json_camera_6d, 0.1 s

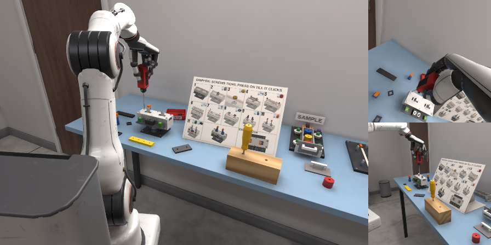R -194 -219 1081, 0 88 47, 44 -42 79, 35, tips 20 36 176, 34 92 178, 10 94 178, -15 61 79, -31 59 72. Base. Camera 1391, 2 -89 -46
{"arm": {"position": [-0.194, -0.219, 1.081], "rotation": [-0.897, -0.210, 0.388, 0.442, -0.423, 0.791], "gripper": 0.035, "thumb": [0.020, 0.036, 0.176], "index": [0.034, 0.092, 0.178], "middle": [0.010, 0.094, 0.178], "ring": [-0.015, 0.061, 0.079], "little": [-0.031, 0.059, 0.072]}, "base": [0.000, 0.000, 0.000]}

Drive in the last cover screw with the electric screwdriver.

{"arm": {"position": [-0.195, -0.211, 1.084], "rotation": [-0.897, -0.208, 0.391, 0.443, -0.414, 0.795], "gripper": 0.021, "thumb": [0.024, 0.073, 0.164], "index": [0.031, 0.073, 0.172], "middle": [0.008, 0.078, 0.172], "ring": [-0.015, 0.061, 0.079], "little": [-0.031, 0.059, 0.072]}, "base": [0.000, 0.000, 0.000]}
